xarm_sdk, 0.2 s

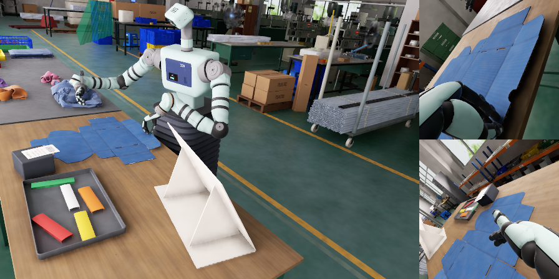R 444 -323 937, -25 96 -11, 93 20 -31, 0, tips 47 87 63, 18 89 104, 4 90 106. L 344 34 828, 0 0 -100, -72 69 0, 2, tips 13 -32 105, 18 -46 105, 3 -47 106. Base. Camera 1376 1109 1462, -76 -51 -40, -59 80 10
right.set_servo_cartesian([444.5, -323.0, 937.3, -108.7, -70.7, 32.0])
right.set_gripper_position(0)
right.move_thumb(46.8, 87.2, 62.6)
right.move_index(17.7, 89.4, 104.1)
right.move_middle(3.6, 90.3, 105.5)
left.set_servo_cartesian([343.9, 34.2, 827.9, 179.8, 0.0, -133.7])
left.set_gripper_position(24)
left.move_thumb(12.8, -31.7, 104.5)
left.move_index(17.9, -46.4, 105.3)
left.move_middle(3.2, -46.7, 105.7)
base.move(0.0, 0.0, 0.0)

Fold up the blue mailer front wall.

right.set_servo_cartesian([444.6, -323.2, 937.2, -108.7, -70.7, 32.0])
right.move_thumb(46.7, 87.0, 62.4)
right.move_index(17.8, 89.6, 103.9)
right.move_middle(3.6, 90.5, 105.6)
left.set_servo_cartesian([343.7, 33.8, 826.3, 179.8, 0.0, -133.7])
left.set_gripper_position(33)
left.move_index(17.9, -48.4, 105.5)
left.move_middle(3.2, -46.8, 105.7)
base.move(0.1, -0.1, 0.0)
